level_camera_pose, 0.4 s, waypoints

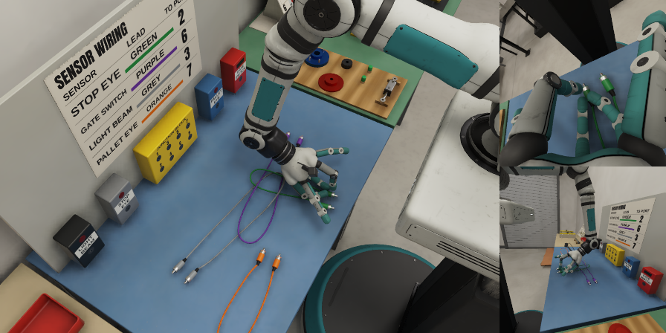R 198 929 581, 74 61 -26, -58 79 20, 14, tips 0 -14 139, 109 -35 133, 9 12 141, -9 12 141, -108 -35 133. Base. Camera 958, -1 82 58, 100 1 0
R550732395574561474442579520014t500500500i500500500m500500500r500500500l500500500 B500500500

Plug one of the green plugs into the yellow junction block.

R550732395574561474442579520041t500485507i504499496m508512506r492511506l496499496
